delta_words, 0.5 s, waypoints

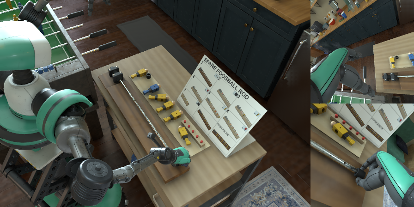R 99 1061 545, 0 100 0, 86 0 51, 10, tips 15 29 124, 15 64 126, 7 45 63, -10 43 56, -22 42 51. L -254 620 1084, 0 100 0, -60 0 -80, 96, tips 15 12 123, 21 -106 124, 4 -106 125, -13 -107 122, -28 -104 102. Base. Camera 1890, 0 77 64, 100 0 0

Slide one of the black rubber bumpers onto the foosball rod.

R left 6 away 10 tipaway 0 close 10t501514496i502485495m500500500r500500500l501500500 L right 0 tipaway 0
